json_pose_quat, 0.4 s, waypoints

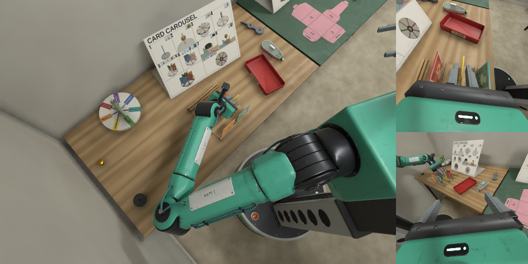R 400 -343 1037, 35 87 -35, 92 -39 -5, 110. L 428 239 862, 33 -70 -64, -90 -43 0, 18. Base. Camera 45 525 1767, 31 -10 -95, -32 -95 0
{"right": {"position": [0.400, -0.343, 1.037], "rotation": [0.333, -0.692, -0.443, -0.463], "gripper": 0.110}, "left": {"position": [0.428, 0.239, 0.862], "rotation": [0.228, 0.764, -0.483, 0.361], "gripper": 0.018}, "base": [0.000, 0.000, 0.000]}

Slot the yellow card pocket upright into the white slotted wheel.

{"left": {"position": [0.428, 0.239, 0.861], "rotation": [0.228, 0.764, -0.484, 0.361], "gripper": 0.000}}
